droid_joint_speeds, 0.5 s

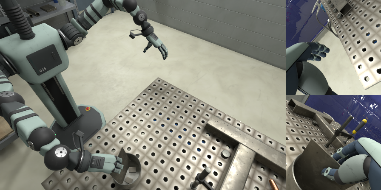R joints 99 11 66 21 22 -39 -69, 765 -121 120, 19 36 -91, 83 44 34, 0, tips 12 33 104, 17 46 105, 2 44 105, -11 42 102. L joints 152 53 40 90 64 -10 -49, 540 400 193, 0 0 -100, -98 -18 0, 81, tips 13 22 97, 18 -100 97, 4 -100 99, -11 -101 95. Torso joints 674. Camera 944 -214 716, -40 51 -76, 78 63 2

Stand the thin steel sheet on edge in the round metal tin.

[0.00, 0.00, 0.00, 0.00, 0.00, 0.00, 0.00, 0.70, 0.000, -0.031, 0.000, 0.001, 0.030, 0.001, 0.002, 0.028, 0.000, 0.000, 0.033, 0.000, 0.00, 0.00, 0.00, 0.00, 0.00, 0.00, 0.00, 0.00, 0.000, 0.000, 0.000, 0.000, 0.000, 0.000, 0.000, 0.000, 0.000, 0.000, 0.000, 0.000, 0.000]
